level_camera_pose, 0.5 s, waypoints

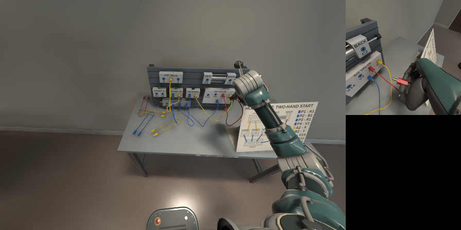R 331 403 474, -15 88 45, 98 7 19, 3, tips 18 34 106, 19 57 107, 7 45 62, -10 42 56, -22 42 51. Base. Head -5 48. Camera 1451, 0 74 67, 100 0 0
R583601368485588545598507519003t500500500i500500500m500500500r500500500l500500500 B500500500 E500500

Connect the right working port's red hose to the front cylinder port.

R590600394494588547600509497000t501510494i502490495m500499500l501499501 E499500
